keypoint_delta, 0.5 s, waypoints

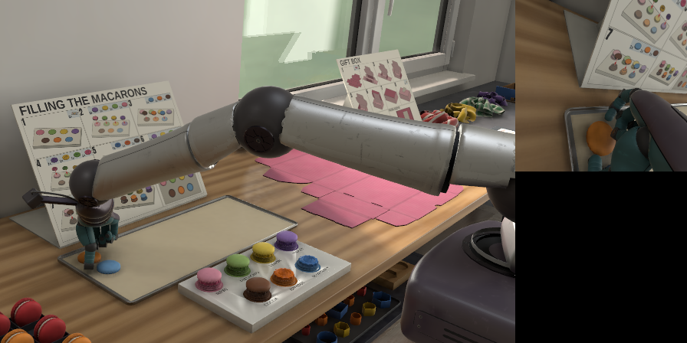R -285 598 1067, 0 100 0, -20 0 98, 32, tips 16 15 108, 16 79 108, 7 44 74, -10 40 66, -21 39 60. Camera 599, 2 34 94, 100 -7 0

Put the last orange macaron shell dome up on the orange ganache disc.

R500502499498501510502501492t500507498i500493498m500500497r500500497l501500497
